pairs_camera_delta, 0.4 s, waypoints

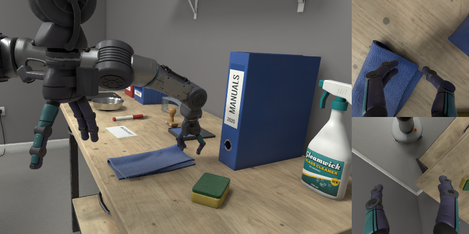R -135 35 356, -6 96 26, 31 -23 92, 83, tips 0 -50 96, 8 49 97, -8 49 97. L 42 92 827, 1 86 51, 86 25 -44, 37, tips 0 25 96, 8 -24 97, -8 -24 97. Camera 337, 6 -96 -26

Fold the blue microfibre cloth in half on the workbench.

R: position x=+0 y=+0 z=+0 | L: position x=-2 y=+22 z=+4 rotation rx=-0.6 ry=-0.1 rz=+0.3 grip=+1 thumb thumb_x=+0 thumb_y=+0 thumb_z=+0 index index_x=+0 index_y=+0 index_z=+0
